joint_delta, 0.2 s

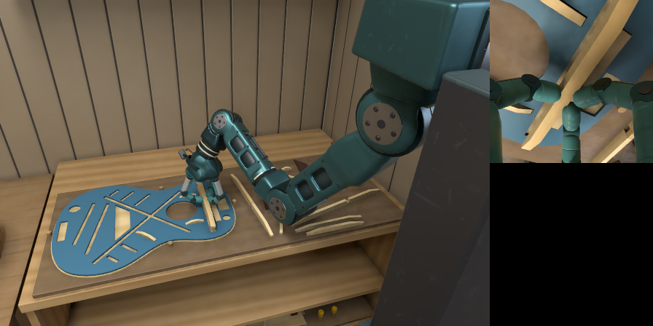R joints -23 30 90 35 -102 125, 490 231 39, 0 -5 -100, 1 -100 5, 12, tips 0 -20 136, 10 6 134, -9 5 135. Torso joints 666. Base. Camera -330 361 665, 82 -24 -52, -28 -96 0

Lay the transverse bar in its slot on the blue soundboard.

R498501497494503497488t500511492i501494498m502494497 B500500500
